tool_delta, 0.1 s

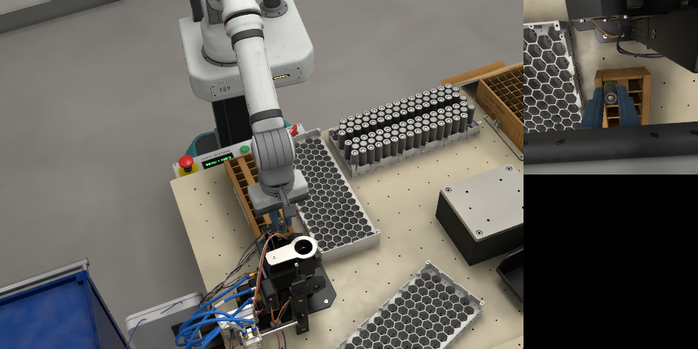R -61 1074 789, 0 100 0, -94 0 -34, 17. Camera 1144, -7 76 65, 100 9 0

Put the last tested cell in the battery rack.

R500500484500500500483
